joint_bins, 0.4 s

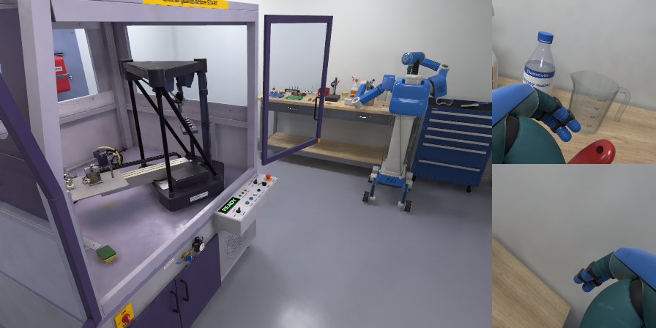R joints 104 35 -62 85 -108 95 -110, 598 48 524, 0 0 -100, 100 0 0, 96, tips 15 -12 123, 21 106 124, 4 106 125. L joints -15 48 31 127 81 -63 49, 460 342 346, 28 -77 -57, -94 -35 1, 57, tips 15 -10 124, 21 -83 125, 5 -82 125. Torso joints 633. Base. Camera -3352 82 1075, 80 42 -43, 46 -89 -1

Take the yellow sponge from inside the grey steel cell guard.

121 142 130 147 130 129 132 255 128 128 128 128 128 128 128 128 128 137 137 128 134 126 123 146 149 128 127 128 128 128 128 127 128 128 128 128 128 128
